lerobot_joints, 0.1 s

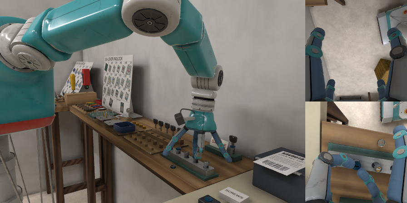R joints 53 103 -79 105 102 -66 -26, 313 -545 32, -13 4 -99, 79 61 -8, 11, tips 0 -12 112, 80 0 120, 0 12 111, -86 0 117. L joints 70 126 -63 123 -65 86 -49, 269 502 236, 0 0 -100, 42 -91 0, 126, tips 0 73 123, 73 0 123, 0 -73 123, -73 0 123. Torso joints 405. Base. Camera -240 -864 294, 75 64 -18, 65 -76 0
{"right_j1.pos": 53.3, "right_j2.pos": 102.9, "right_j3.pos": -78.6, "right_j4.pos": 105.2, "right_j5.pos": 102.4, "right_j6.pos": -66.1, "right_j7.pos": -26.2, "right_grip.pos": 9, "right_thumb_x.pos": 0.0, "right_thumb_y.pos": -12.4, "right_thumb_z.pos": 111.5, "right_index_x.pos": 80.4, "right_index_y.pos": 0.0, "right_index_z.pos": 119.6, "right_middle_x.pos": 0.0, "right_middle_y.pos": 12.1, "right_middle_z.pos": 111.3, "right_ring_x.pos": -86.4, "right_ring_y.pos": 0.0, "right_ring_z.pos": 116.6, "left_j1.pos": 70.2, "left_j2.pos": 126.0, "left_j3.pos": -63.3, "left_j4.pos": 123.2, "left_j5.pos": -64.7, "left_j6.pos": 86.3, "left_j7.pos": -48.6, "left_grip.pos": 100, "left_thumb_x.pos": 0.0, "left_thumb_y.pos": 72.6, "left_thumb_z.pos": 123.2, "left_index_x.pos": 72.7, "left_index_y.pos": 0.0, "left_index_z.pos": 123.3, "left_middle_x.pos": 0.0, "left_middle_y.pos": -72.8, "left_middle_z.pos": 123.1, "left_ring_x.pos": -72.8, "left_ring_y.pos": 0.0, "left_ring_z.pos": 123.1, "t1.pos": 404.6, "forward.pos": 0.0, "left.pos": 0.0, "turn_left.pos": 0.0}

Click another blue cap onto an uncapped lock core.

{"right_j1.pos": 52.1, "right_j2.pos": 104.1, "right_j3.pos": -78.9, "right_j4.pos": 105.0, "right_j5.pos": 105.0, "right_j6.pos": -62.2, "right_j7.pos": -29.4, "right_grip.pos": 0, "right_thumb_x.pos": 0.0, "right_thumb_y.pos": -9.0, "right_thumb_z.pos": 108.9, "right_index_x.pos": 80.5, "right_index_y.pos": 0.0, "right_index_z.pos": 119.5, "right_middle_x.pos": 0.0, "right_middle_y.pos": 6.3, "right_middle_z.pos": 108.2, "right_ring_x.pos": -87.3, "right_ring_y.pos": 0.0, "right_ring_z.pos": 116.2, "left_j1.pos": 70.2, "left_j2.pos": 126.0, "left_j3.pos": -63.3, "left_j4.pos": 123.2, "left_j5.pos": -64.7, "left_j6.pos": 86.3, "left_j7.pos": -48.5, "left_grip.pos": 100, "left_thumb_x.pos": 0.0, "left_thumb_y.pos": 72.7, "left_thumb_z.pos": 123.1, "left_index_x.pos": 72.4, "left_index_y.pos": 0.0, "left_index_z.pos": 122.7, "left_middle_x.pos": 0.0, "left_middle_y.pos": -72.8, "left_middle_z.pos": 123.1, "left_ring_x.pos": -72.8, "left_ring_y.pos": 0.0, "left_ring_z.pos": 123.1, "t1.pos": 404.6, "forward.pos": 0.0, "left.pos": 0.0, "turn_left.pos": 0.0}
